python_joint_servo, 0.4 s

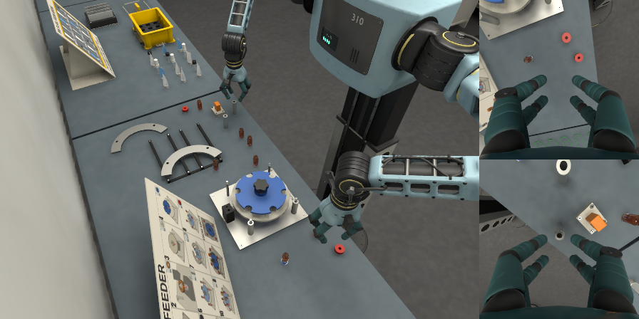R joints 70 100 -121 129 -125 50 -91, 226 -380 932, -1 0 -100, 67 -74 0, 33, tips 18 -25 131, 19 24 131, -19 25 131, -19 -25 131. L joints 96 82 -121 129 75 -71 29, 339 307 1032, 0 0 -100, -94 34 0, 36, tips 18 26 131, 19 -26 131, -19 -26 131, -19 26 131. Torso joints 879. Base. Camera 714 544 1753, -31 -57 -76, -87 49 -2
right.servo_j([1.219, 1.738, -2.117, 2.252, -2.185, 0.880, -1.582])
right.gripper.move(0.033)
right.move_thumb(0.018, -0.025, 0.131)
right.move_index(0.019, 0.024, 0.131)
right.move_middle(-0.019, 0.025, 0.131)
right.move_ring(-0.019, -0.025, 0.131)
left.servo_j([1.681, 1.436, -2.104, 2.254, 1.308, -1.239, 0.511])
left.gripper.move(0.036)
left.move_thumb(0.018, 0.026, 0.131)
left.move_index(0.019, -0.026, 0.131)
left.move_middle(-0.019, -0.026, 0.131)
left.move_ring(-0.019, 0.026, 0.131)
torso.move(0.879)
base.move(0.000, 0.000, 0.000)

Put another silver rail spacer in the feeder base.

right.servo_j([1.194, 1.669, -2.149, 2.191, -2.222, 0.821, -1.531])
right.move_index(0.019, 0.025, 0.131)
left.servo_j([1.681, 1.438, -2.104, 2.255, 1.308, -1.239, 0.511])
left.move_index(0.019, -0.025, 0.131)
left.move_ring(-0.019, 0.026, 0.130)
